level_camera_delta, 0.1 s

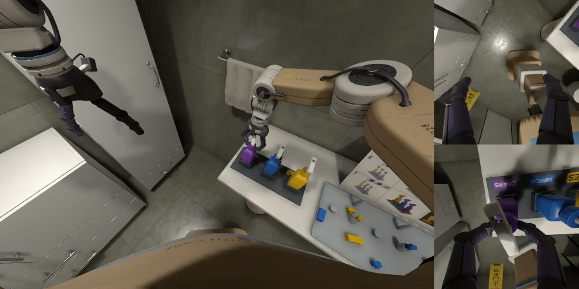R 156 522 394, -1 100 0, 76 0 -65, 28, tips 0 -22 145, 0 23 146. L -267 262 242, 0 100 0, 100 0 3, 126, tips 0 75 146, 0 -74 147. Base. Camera 687, 0 79 61, 100 0 0

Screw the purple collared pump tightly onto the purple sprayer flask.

R501500499500560500486t500527488i500461480 L500500500500500500500
